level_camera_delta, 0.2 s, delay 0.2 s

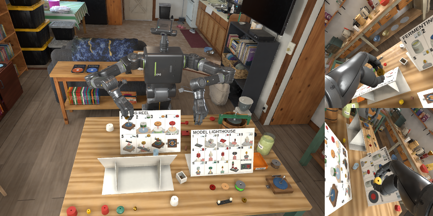R -160 812 1025, 1 100 -1, 83 -2 -56, 18, tips 15 29 124, 24 60 125, 6 63 126, -10 43 56, -22 42 51. L 247 807 1003, 1 100 -1, -19 2 98, 19, tips 15 -29 124, 23 -63 125, 6 -62 125, -10 -43 56, -22 -42 51. Base. Camera 1161, 3 58 81, 100 -6 0

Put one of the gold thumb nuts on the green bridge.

R507495510499500501485t500515496i499495498m499491496r500499500l500500500 L507497510499500501485t501487496i499506498m500507497r500500500l501500500 B461601501
